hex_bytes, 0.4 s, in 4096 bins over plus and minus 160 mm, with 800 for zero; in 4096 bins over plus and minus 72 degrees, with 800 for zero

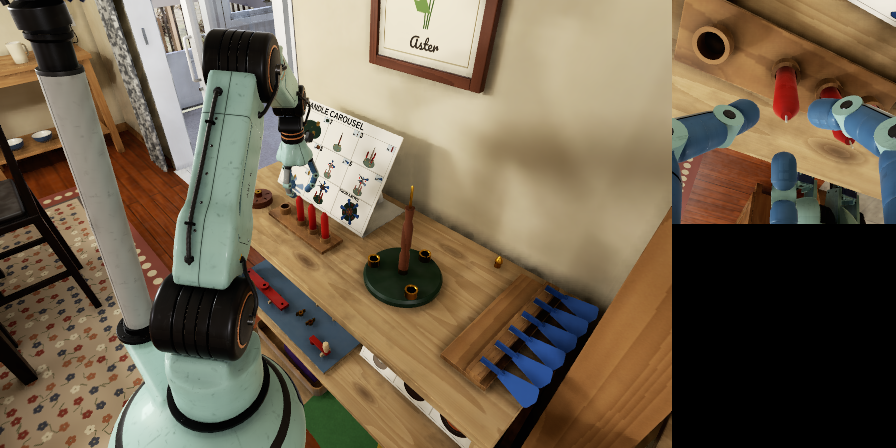R -121 598 926, 0 100 0, 60 1 -80, 36, tips 0 -26 147, 23 13 147, -23 13 147. Base. Camera 735, -1 62 79, 100 2 0

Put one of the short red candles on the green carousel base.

7FD807867800800800BEC800800800800800800800800800800800800
